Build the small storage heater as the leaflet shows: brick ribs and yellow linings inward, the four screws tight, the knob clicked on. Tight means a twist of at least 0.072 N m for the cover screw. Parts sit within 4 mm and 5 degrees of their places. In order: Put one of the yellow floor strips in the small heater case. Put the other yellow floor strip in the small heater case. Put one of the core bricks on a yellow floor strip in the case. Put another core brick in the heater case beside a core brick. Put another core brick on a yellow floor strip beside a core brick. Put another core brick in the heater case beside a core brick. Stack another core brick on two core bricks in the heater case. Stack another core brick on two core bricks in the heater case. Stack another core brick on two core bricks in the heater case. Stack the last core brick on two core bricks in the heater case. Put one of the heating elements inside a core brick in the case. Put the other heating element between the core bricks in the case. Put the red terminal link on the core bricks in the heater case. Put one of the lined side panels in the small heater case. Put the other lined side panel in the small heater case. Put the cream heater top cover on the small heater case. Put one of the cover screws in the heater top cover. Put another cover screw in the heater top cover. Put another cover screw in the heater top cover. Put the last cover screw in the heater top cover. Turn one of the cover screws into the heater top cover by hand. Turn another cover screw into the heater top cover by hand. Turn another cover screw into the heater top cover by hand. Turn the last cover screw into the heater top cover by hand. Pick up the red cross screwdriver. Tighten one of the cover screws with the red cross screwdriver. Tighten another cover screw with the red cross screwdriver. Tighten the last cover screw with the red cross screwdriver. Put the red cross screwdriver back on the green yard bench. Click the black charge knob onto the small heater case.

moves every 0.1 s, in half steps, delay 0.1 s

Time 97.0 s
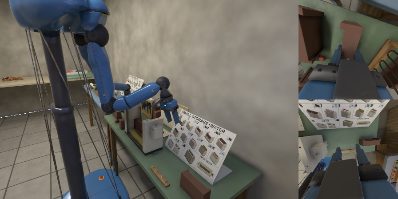C519 R536602450530596498562479424047e445577454 L440659639500600500580500560040e400570578

hold
hold
L500486500
L500476502
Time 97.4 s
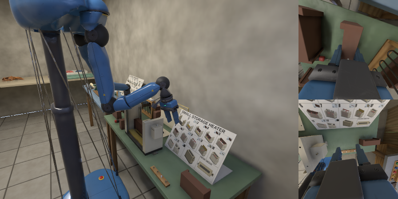C519 R536602450530596498562479424047e445577454 L440659639500600500580500560040e400570577

L500460502
L502444502
L502436498
L500446498
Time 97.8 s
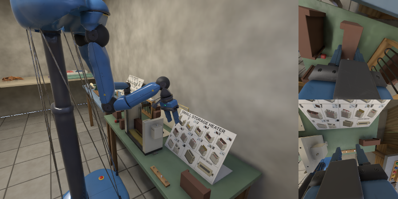C519 R536602451529596498562479424047e445577454 L440653640500600500580500560040e398571575

L500468500
L500484500
hold
hold
